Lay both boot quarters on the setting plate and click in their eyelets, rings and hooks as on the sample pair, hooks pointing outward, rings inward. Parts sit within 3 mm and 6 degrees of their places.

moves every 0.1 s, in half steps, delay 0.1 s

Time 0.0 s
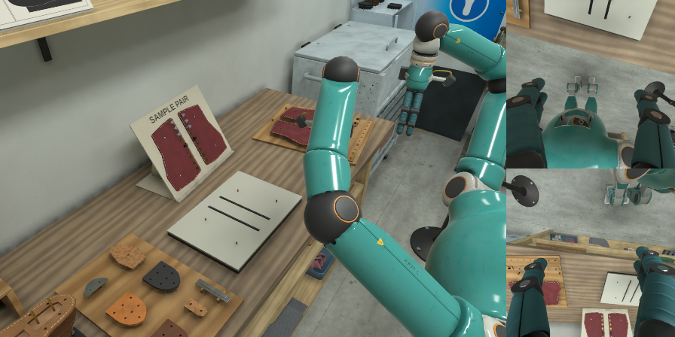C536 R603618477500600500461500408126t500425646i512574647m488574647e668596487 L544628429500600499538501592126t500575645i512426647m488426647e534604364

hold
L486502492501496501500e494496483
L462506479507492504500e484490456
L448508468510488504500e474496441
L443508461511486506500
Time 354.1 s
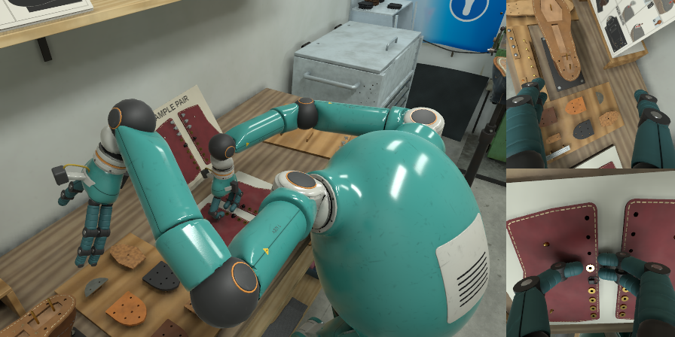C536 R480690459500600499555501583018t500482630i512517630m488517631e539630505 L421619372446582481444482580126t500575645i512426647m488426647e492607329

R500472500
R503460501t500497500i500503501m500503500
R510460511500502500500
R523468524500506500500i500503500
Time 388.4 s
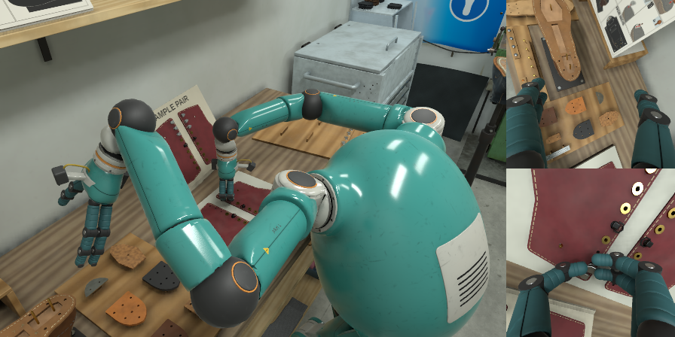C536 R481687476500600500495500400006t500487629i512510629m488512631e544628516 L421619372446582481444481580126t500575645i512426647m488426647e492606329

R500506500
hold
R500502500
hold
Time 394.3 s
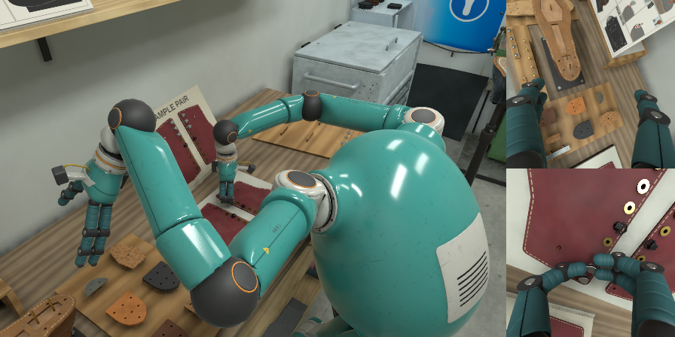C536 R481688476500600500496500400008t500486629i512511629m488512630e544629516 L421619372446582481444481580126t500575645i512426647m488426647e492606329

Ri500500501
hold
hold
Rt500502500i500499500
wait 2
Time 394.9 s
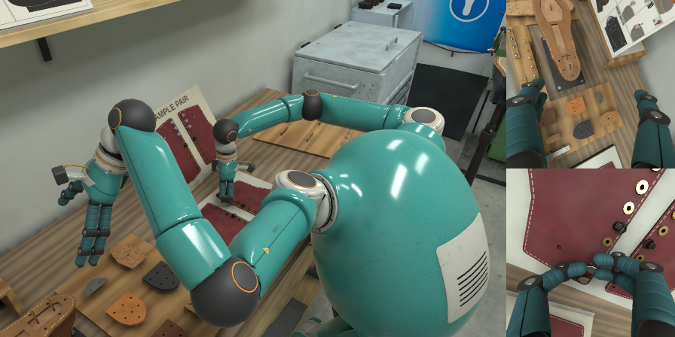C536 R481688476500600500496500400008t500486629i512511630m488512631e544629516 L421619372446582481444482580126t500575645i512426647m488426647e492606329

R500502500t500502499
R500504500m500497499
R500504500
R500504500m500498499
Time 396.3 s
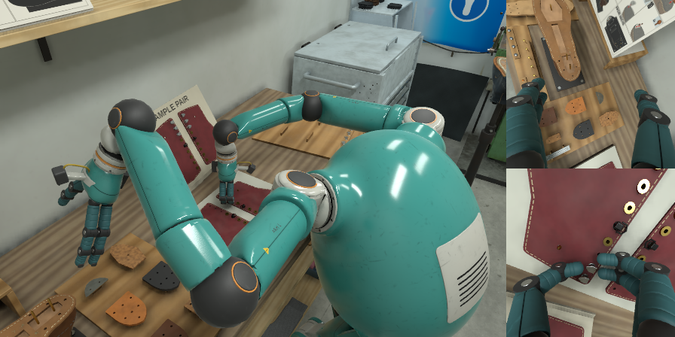C536 R481689476500600500496500400017t500482629i512516630m488517631e544629516 L421619372446582481444482580126t500575645i512426647m488426647e492606329

R500476500
R503466501t500497500i500504500m500503499
R512464511500496500500
R527472522500488500500
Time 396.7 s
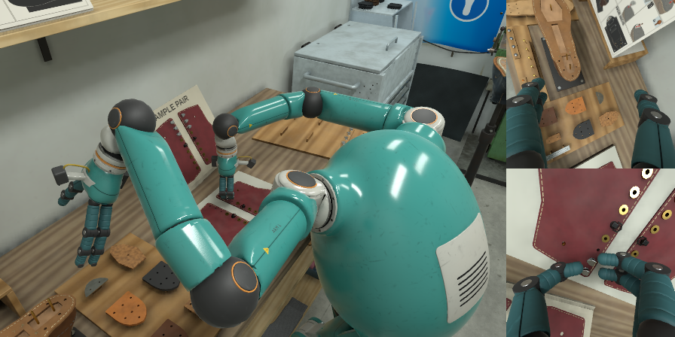C536 R481683477500600500496500400020t500481629i512518630m488518631e544627516 L421619372446582481444481580126t500575645i512426647m488426647e492606329

R548484540500476500500m500501500
R569492558500468500500
R586496569500462500500
R594500575499458498500
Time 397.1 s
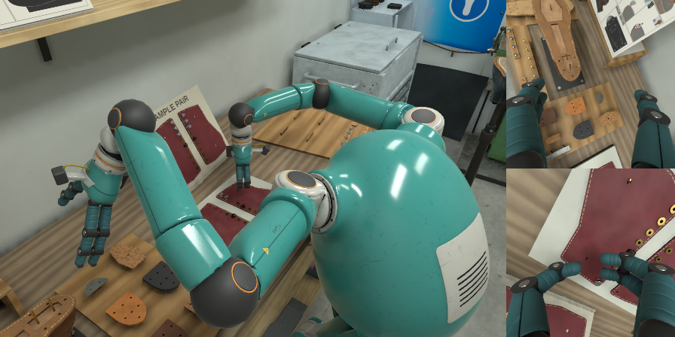C536 R493679486499600501515501401024t500479629i512520630m488520630e553625527 L421619372446582481444481581126t500575645i512426647m488426647e492606329

R596500579499456498500
R596500581499454498500
R596500581501454497500
R597502582501456497500
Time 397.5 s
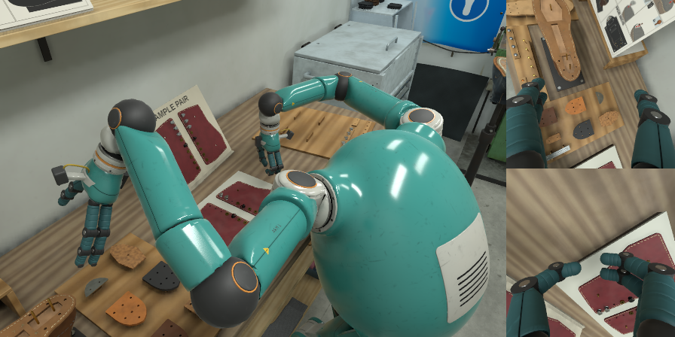C536 R514679503499600500547501412024t500479629i512520630m488520630e573625544 L421619372446582481444481581126t500575645i512426647m488426647e492606329

R596500581499456498500
R596500581499456498500e622490533
R594500579500456500500e624484522
R594500579500454500500
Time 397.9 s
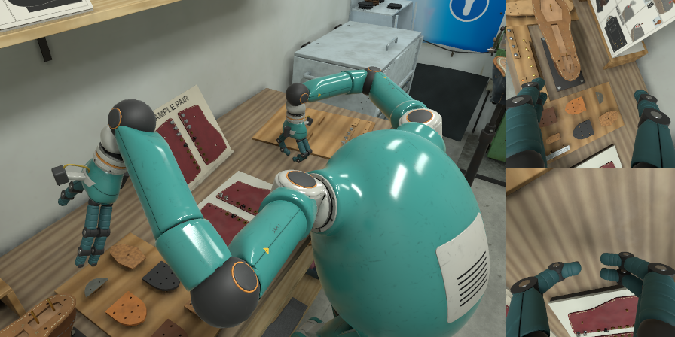C536 R535680521499600500573501432024t500479629i512520630m488520630e599625554 L421619372446582481444481581126t500575645i512426647m488426647e492606329

R596498581501454497500
R594500581501456497500
R594500579500456500500
R596500581500454500500
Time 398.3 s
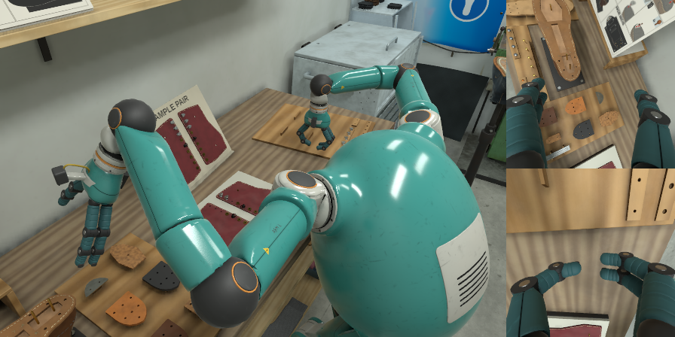C536 R559680540499600500593501464024t500479629i512520630m488520630e633621553 L421619372446582481444481581126t500575645i512426647m488426647e492606329

R596500579502454499500
R593500577502456499500
R583502568499460498500
R569506556499468498500
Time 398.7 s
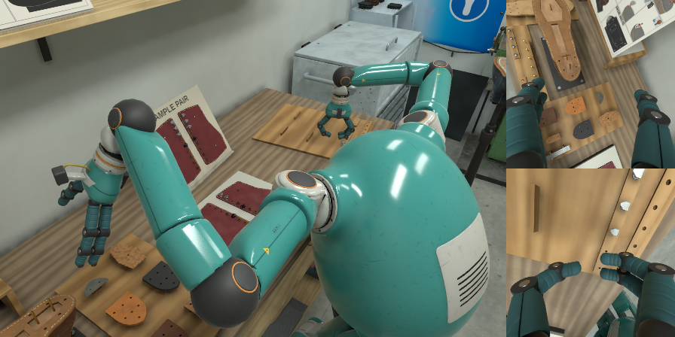C536 R579680556499600500600501495024t500479629i512520630m488520630e653615544 L421619372446582481444481581126t500575645i512426647m488426647e492606329

R545518537500478500500
R527530522502486499500
R512530511
R504522505
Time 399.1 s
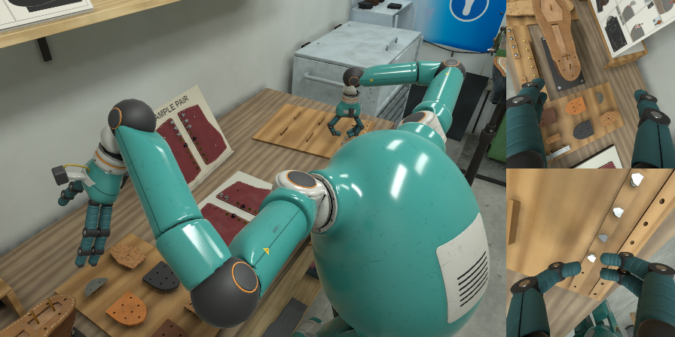C536 R586684562500600500600500507024t500479629i512520630m488520630e657614542 L421619372446582481444481580126t500575645i512426647m488426647e492606329

R500514500500500500500
R499508498
hold
R500502500
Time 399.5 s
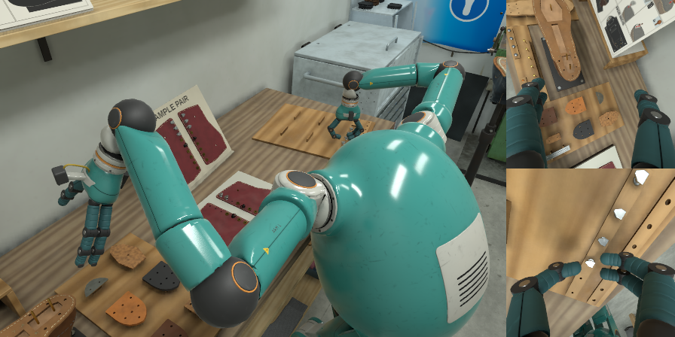C536 R586687562500600500600500507024t500479629i512520630m488520630e657615542 L421619372446582481444482580126t500575645i512426647m488426647e492606329

hold
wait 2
R500506500t500501500
R499514503t500503499i500498500m500498500
R499516503t500504500i500497500m500497500
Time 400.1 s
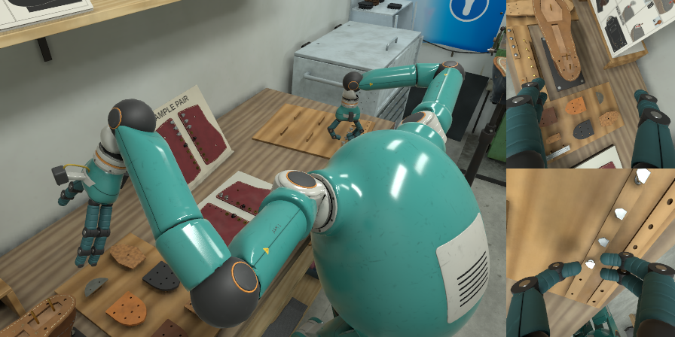C536 R586688562500600500600500507023t500479629i512520630m488520630e657615542 L421619372446582481444482580126t500575645i512426647m488426647e492606329

R500512500t500501500i500499500m500499500
R501508497t500502500i500499500m500499500
R500506500t500499500
Rt500501499i500498499m500498499
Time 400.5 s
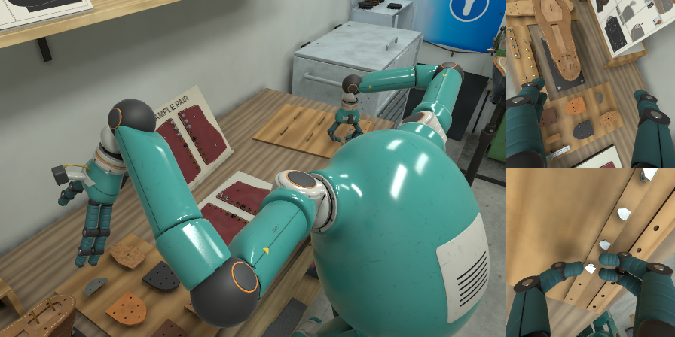C536 R586690562500600500600500507019t500482629i512518630m488518630e657616542 L421619372446582481444482581126t500575645i512426647m488426647e492606329

R500502500t500501500i500498500m500498500
Rt500501500i500499500m500499500
Rt500502500i500499500m500499500
Rt500500501
Rt500501500i500499500m500498500
Rm500500501
Rt500499500i500500501
Rt500503501i500497501m500497501
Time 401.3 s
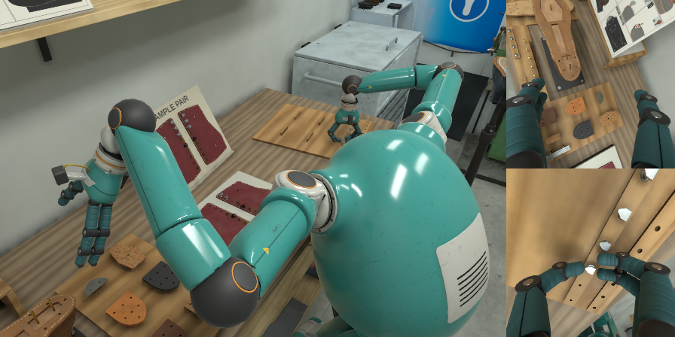C536 R586691562500600500600500507015t500484629i512516630m488516631e657616543 L421619372446582481444482580126t500575645i512426647m488426647e492606329

Rt500504500i500496500m500495500
Ri500495500
Rt500501499i500499499m500498499
Rt500501499i500499499
R500496500
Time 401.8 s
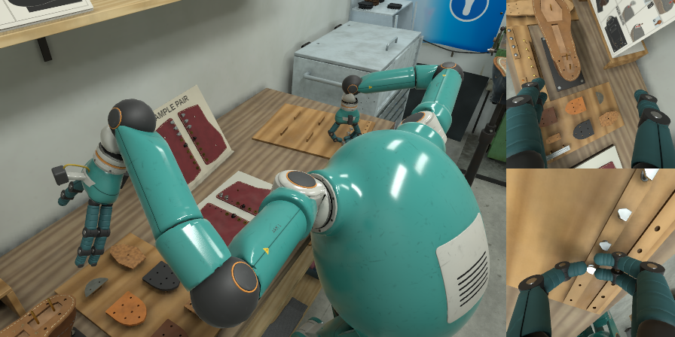C536 R586691562500600500600500507009t500486629i512512630m488512631e657616543 L421619372446582481444482580126t500575645i512426647m488426647e492606329

R500494500t500502499i500499500m500498499
R500488500
R498484501i500499500
R498486501
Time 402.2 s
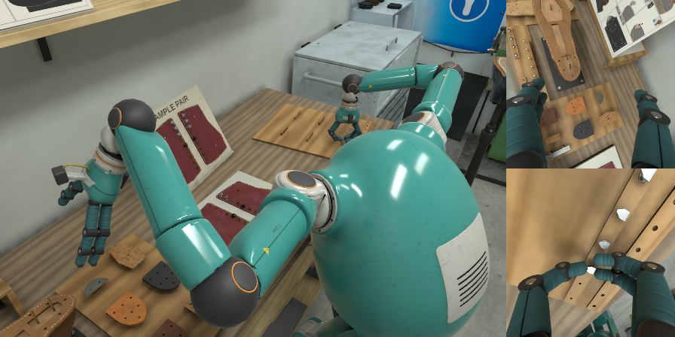C536 R586689562500600500600500507007t500487629i512512630m488512630e657616542 L421619372446582481444482580126t500575645i512426647m488426647e492606329

R500490500i500499500
R502492499
hold
Rm500497499
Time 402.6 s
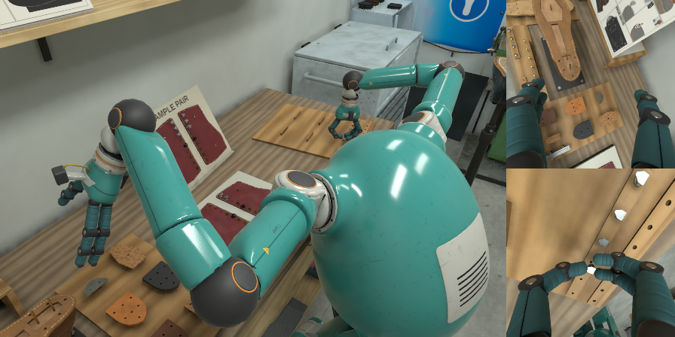C536 R586687562500600500600500507007t500487629i512511630m488512630e657615542 L421619372446582481444482580126t500575645i512426647m488426647e492606329

hold
Rt500502500
hold
R500498500
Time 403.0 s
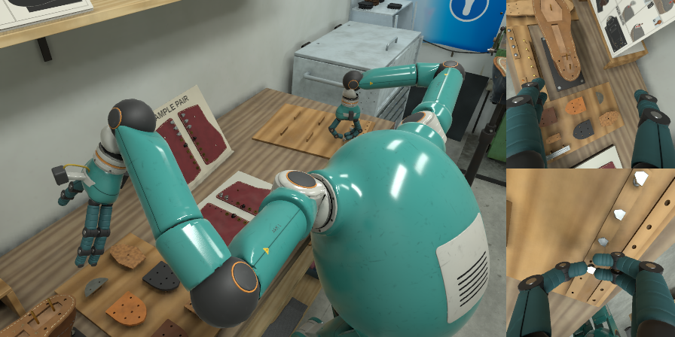C536 R586687562500600500600500507007t500487629i512511630m488512631e657615542 L421619372446582481444482580126t500575645i512426647m488426647e492606329

R500484500t500502499i500499500
R497472499
R488470489500506500500
R475476477500514500500e486494507
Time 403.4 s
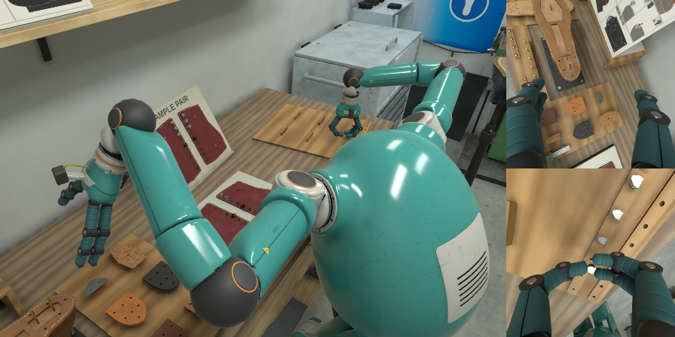C536 R586683562500600500600500506006t500488629i512510630m488512631e657614542 L421619372446582481444481580126t500575645i512426647m488426647e492606329

R452486460500522500500
R433492443500530500500
R422496428500538500500
R414500420500544500500
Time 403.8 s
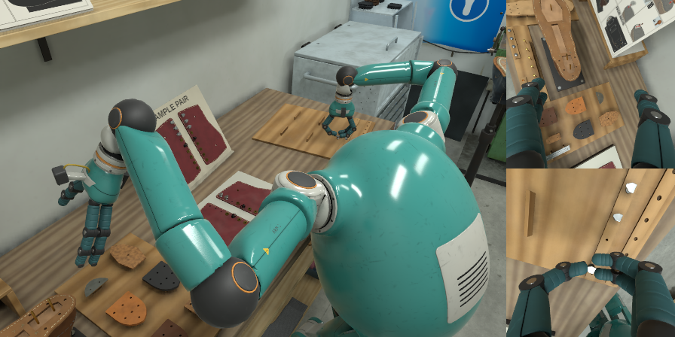C536 R576680554500600501600500491006t500488629i512510630m488512631e651615546 L421619372446582481444482580126t500575645i512426647m488426647e492607329

R409500417498546501500e403522536
R407498416498546501500
R407498416500546500500
R407502416500546500500
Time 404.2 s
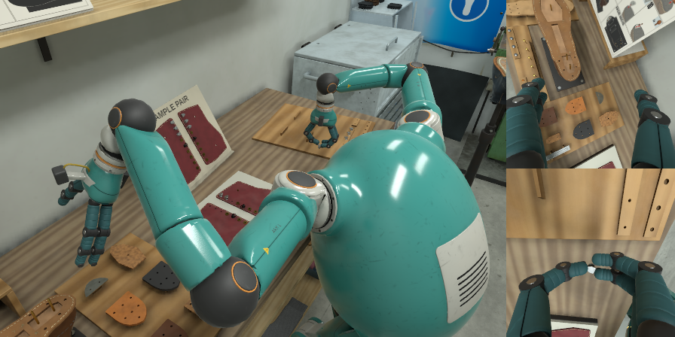C536 R557679536500600500591500459006t500488629i512510630m488512631e630621554 L421619372446582481444482580126t500575645i512426647m488426647e492606329

R409502417498544501500
R409500416498546501500
R407500416501546502500e374502479
R405500417501546502500
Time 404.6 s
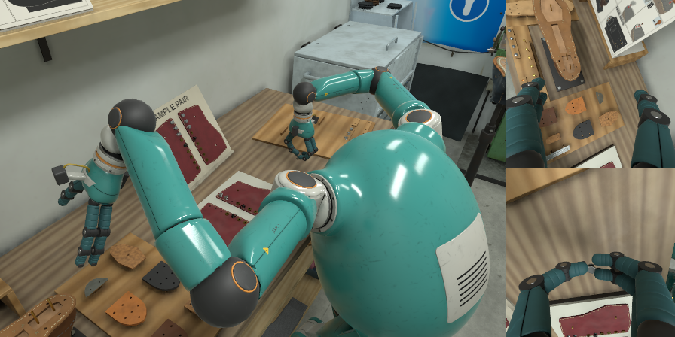C536 R536680518500600500572500431006t500488629i512510630m488512631e602625555 L421619372446582481444482580126t500575645i512426647m488426647e492606329

R407500418500546500500
R409500417498546501500
R409498417499544503500
R409498416501544502500
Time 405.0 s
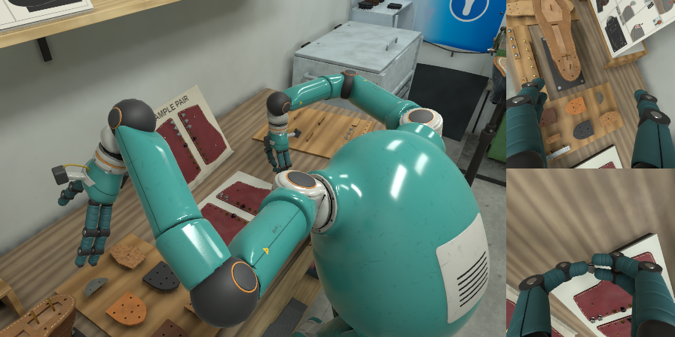C536 R516680500501600500545500411006t500488629i512510630m488512631e575625546 L421619372446582481444482580126t500575645i512426647m488426647e492607329

R409498416500544500500
R413500421500544500500
R425500431501538502500
R438502444499532503500
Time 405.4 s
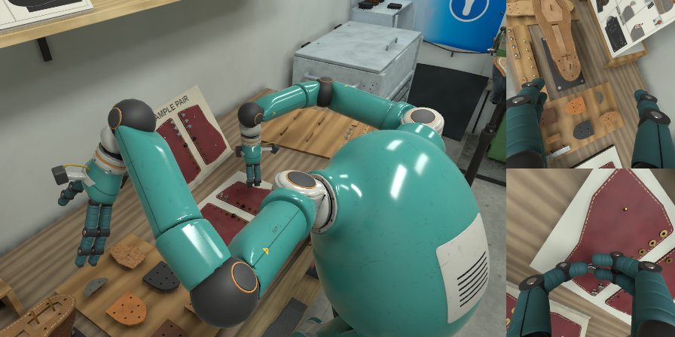C536 R496679482501600500513500401006t500488629i512510630m488512631e554625529 L421619372446582481444482580126t500575645i512426647m488426647e492607329

R454516461499522503500
R473528478501512502500
R488528489501506502500
R497520497
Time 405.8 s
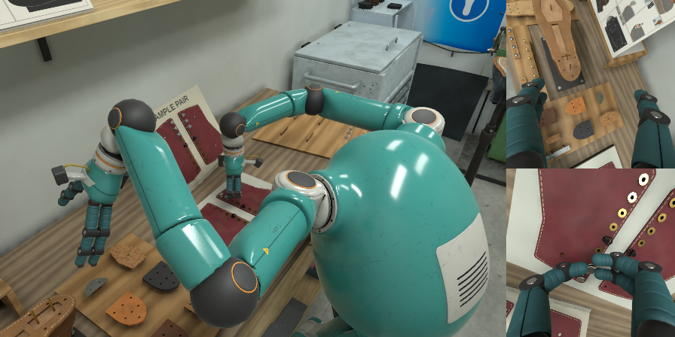C536 R486683473501600500496500400006t500488629i512510630m488512631e546626518 L421619372446582481444482581126t500575645i512426647m488426647e492607329

R502514499
R502508499
R501504502
R501502502
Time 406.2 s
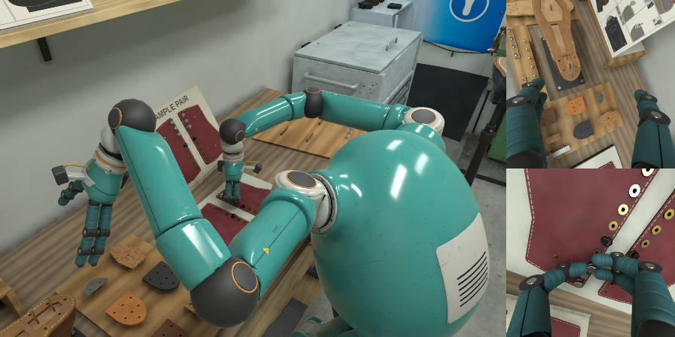C536 R485686473500600500495500400006t500488629i512510630m488512631e545628518 L421619372446582481444482581126t500575645i512426647m488426647e492607329

hold
hold
R498502501
R499506503
R501506502
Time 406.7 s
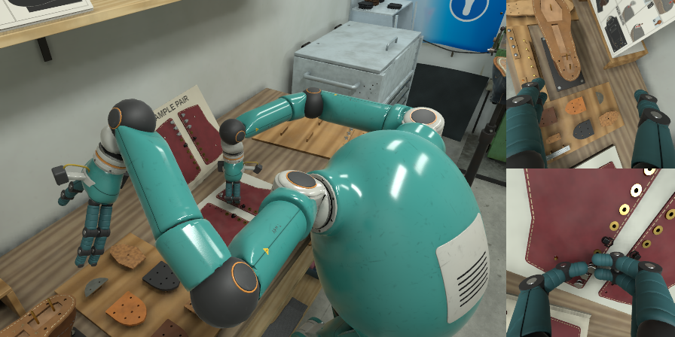C536 R485686473500600500495500400006t500488629i512510630m488512631e545628518 L421619372446582481444481580126t500575645i512426647m488426647e492607329

R501506502
R500504500
R500504500
hold
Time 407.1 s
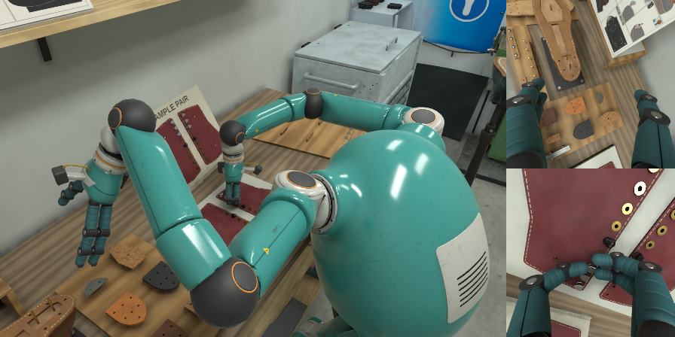C536 R485687473500600500495500400006t500488629i512510630m488512631e546628518 L421619372446582481444481580126t500575645i512426647m488426647e492607329

R500502500
R500502500
hold
hold
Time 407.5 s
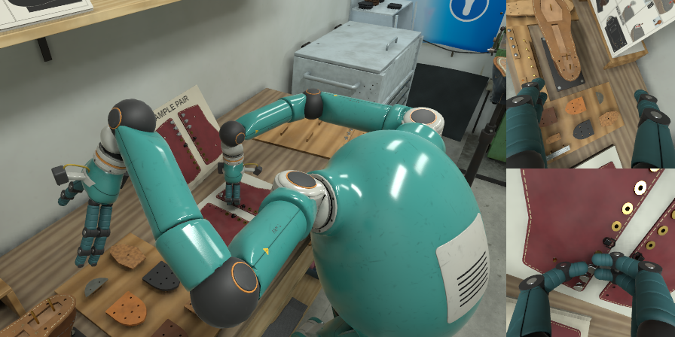C536 R485688473500600500495500400006t500488629i512510630m488512631e546629518 L421619372446582481444482580126t500575645i512426647m488426647e492607329

hold
R500502500500502500500
R500504500500506500500
R500504500t500501500m500499500
Rt500499500i500501500m500501500
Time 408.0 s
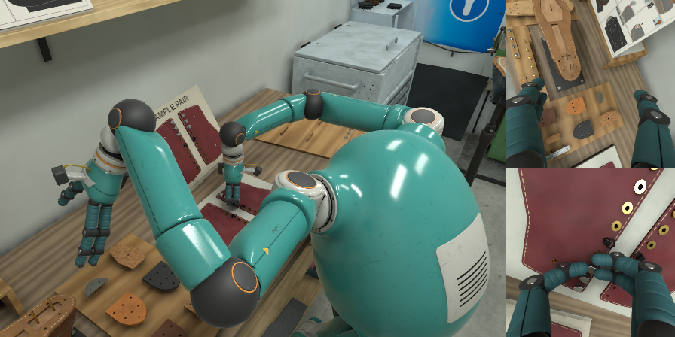C536 R485688473500600500493500400006t500488629i512510630m488512631e546629518 L421619372446582481444482580126t500575645i512426647m488426647e492607329

Rt500497500i500503500m500502500
Rt500496500i500504500m500504500
Rt500495500i500505500m500505500
Ri500504500
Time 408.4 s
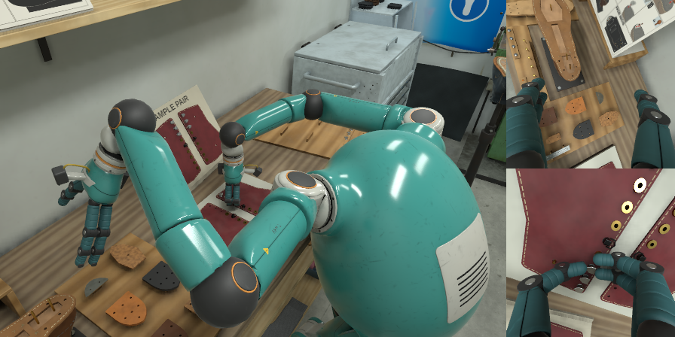C536 R485689473500600500492500400010t500485629i512512630m488514631e546629518 L421619372446582481444482581126t500575645i512426647m488426647e492607329

Ri500503501m500502500
Ri500502501
hold
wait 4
R500494500t500501500m500499500
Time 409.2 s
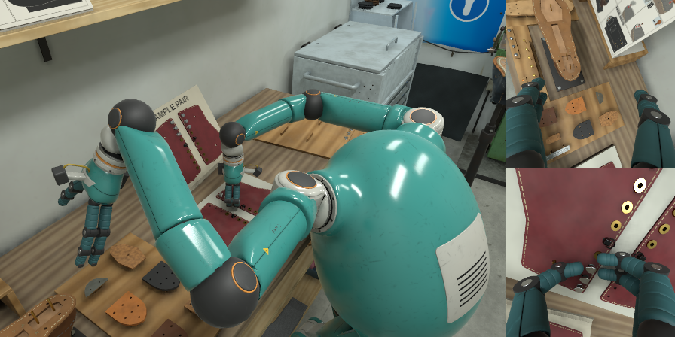C536 R485689473500600500492500400017t500482629i512516631m488517631e546629518 L421619372446582481444482580126t500575645i512426647m488426647e492607329

R500490500500498500500
R500488500500492500500
R501492502500486500500
R501496508500488500500
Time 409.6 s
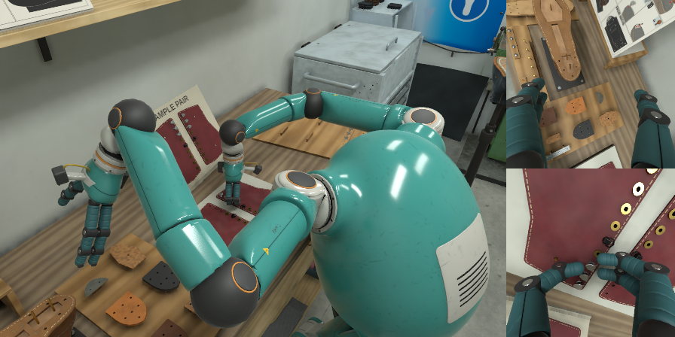C536 R485687473500600500498500400016t500483629i512516631m488516631e546628518 L421619372446582481444481580126t500575645i512426647m488426647e492607329

R503500516
R505502520
R504502518
R501504510
